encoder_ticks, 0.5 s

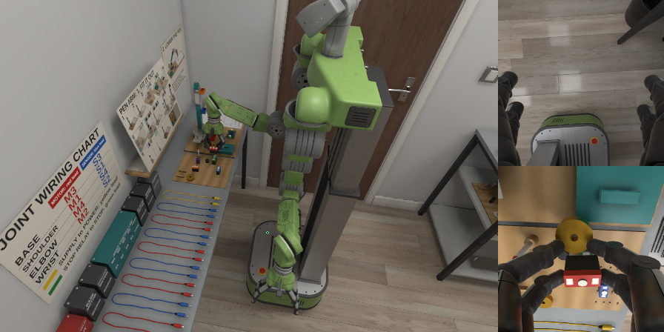R joints 4 -18 60 67 133 138 -58, 474 -202 75, 3 8 -100, -100 -6 -3, 22, tips 18 -24 147, 18 14 147, -18 26 146, -18 -24 146. L joints 90 -26 7 127 148 106 -128, 88 490 22, 3 34 -94, 100 -9 0, 126, tips 18 74 147, 18 -74 147, -18 -74 147, -18 74 147. Torso joints 708. Base. Camera 157 902 1082, 8 -70 -71, -99 -16 4
2088,1844,2725,2815,3557,3614,1393,22,18,-24,147,18,14,147,-18,26,146,-18,-24,146,3070,1750,2127,3490,3733,3251,588,126,18,74,147,18,-74,147,-18,-74,147,-18,74,147,708,0,0,2048

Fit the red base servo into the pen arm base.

2214,1877,2606,2924,3650,3542,1785,7,18,3,136,18,-20,126,-18,-8,131,-18,9,131,3070,1750,2127,3490,3733,3251,588,126,18,74,147,18,-74,147,-18,-74,147,-18,74,147,708,0,0,2048
